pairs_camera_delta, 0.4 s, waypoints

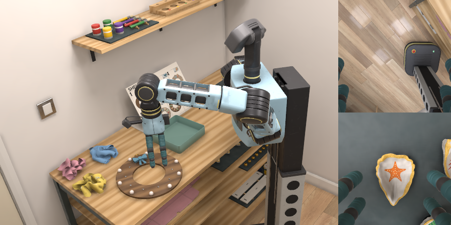R 444 -119 2354, 10 84 53, -28 -48 83, 73, tips 18 -44 131, 19 45 131, -19 44 131, -19 -45 131. L -37 116 1185, 10 84 53, -9 -52 85, 112, tips 19 66 131, 19 -66 131, -19 -66 131, -19 66 131. Base. Camera 1242, -10 -84 -53

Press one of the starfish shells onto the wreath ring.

R: position x=+3 y=+26 z=+16 rotation rx=-0.1 ry=+0.1 rz=+0.0 grip=-13 thumb thumb_x=+0 thumb_y=+8 thumb_z=+0 index index_x=+0 index_y=-11 index_z=+0 middle middle_x=+0 middle_y=-11 middle_z=+0 ring ring_x=+0 ring_y=+9 ring_z=+0 | L: position x=+0 y=+0 z=+0 | base forward=+0 left=+0 turn_left=+0.0
